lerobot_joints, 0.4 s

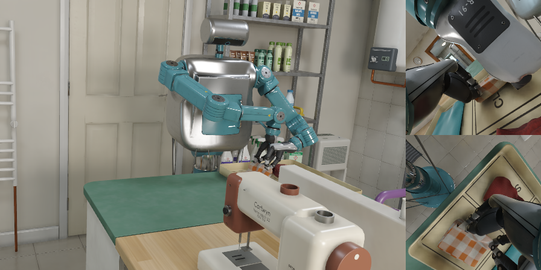R joints 72 -14 -92 72 67 -95 -4, 340 76 919, 1 -70 -71, 0 71 -70, 1, tips 14 35 126, 22 50 126, 4 52 126. L joints 33 32 -38 92 99 -64 -68, 429 70 927, 0 -45 -89, -1 89 -45, 0, tips 16 -35 124, 21 -48 125, 5 -50 125. Torso joints 366. Base. Camera 1841 -951 1417, -87 44 -21, 43 90 7
{"right_j1.pos": 72.4, "right_j2.pos": -14.5, "right_j3.pos": -91.6, "right_j4.pos": 71.8, "right_j5.pos": 67.4, "right_j6.pos": -94.7, "right_j7.pos": -3.5, "right_grip.pos": 2, "right_thumb_x.pos": 14.2, "right_thumb_y.pos": 34.7, "right_thumb_z.pos": 125.7, "right_index_x.pos": 22.0, "right_index_y.pos": 50.5, "right_index_z.pos": 125.7, "right_middle_x.pos": 4.5, "right_middle_y.pos": 51.9, "right_middle_z.pos": 125.6, "left_j1.pos": 33.5, "left_j2.pos": 32.3, "left_j3.pos": -38.2, "left_j4.pos": 91.6, "left_j5.pos": 98.9, "left_j6.pos": -63.6, "left_j7.pos": -67.8, "left_grip.pos": 0, "left_thumb_x.pos": 15.5, "left_thumb_y.pos": -34.9, "left_thumb_z.pos": 124.1, "left_index_x.pos": 20.9, "left_index_y.pos": -47.6, "left_index_z.pos": 124.7, "left_middle_x.pos": 4.5, "left_middle_y.pos": -50.0, "left_middle_z.pos": 124.6, "t1.pos": 366.0, "forward.pos": 0.0, "left.pos": 0.0, "turn_left.pos": 0.0}

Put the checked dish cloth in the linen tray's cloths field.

{"right_j1.pos": 70.5, "right_j2.pos": -13.2, "right_j3.pos": -91.2, "right_j4.pos": 72.3, "right_j5.pos": 66.1, "right_j6.pos": -90.5, "right_j7.pos": -4.4, "right_grip.pos": 0, "right_thumb_x.pos": 16.3, "right_thumb_y.pos": 51.6, "right_thumb_z.pos": 120.5, "right_index_x.pos": 20.3, "right_index_y.pos": 41.1, "right_index_z.pos": 122.4, "right_middle_x.pos": 4.0, "right_middle_y.pos": 48.2, "right_middle_z.pos": 123.2, "left_j1.pos": 33.5, "left_j2.pos": 32.6, "left_j3.pos": -39.3, "left_j4.pos": 90.7, "left_j5.pos": 97.1, "left_j6.pos": -63.8, "left_j7.pos": -68.1, "left_grip.pos": 0, "left_thumb_x.pos": 17.0, "left_thumb_y.pos": -50.9, "left_thumb_z.pos": 118.5, "left_index_x.pos": 19.5, "left_index_y.pos": -37.3, "left_index_z.pos": 120.3, "left_middle_x.pos": 4.7, "left_middle_y.pos": -45.5, "left_middle_z.pos": 122.3, "t1.pos": 366.1, "forward.pos": 0.0, "left.pos": 0.0, "turn_left.pos": 0.0}
